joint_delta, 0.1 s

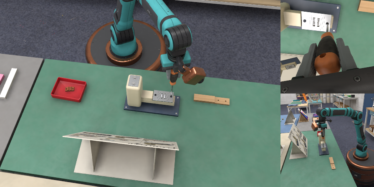R joints -29 17 64 0 99 10, 722 360 241, 0 0 -100, -33 95 0, 33. Camera 1518 351 1295, -54 -9 -83, -14 99 -2

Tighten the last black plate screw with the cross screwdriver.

R500502499500501845469
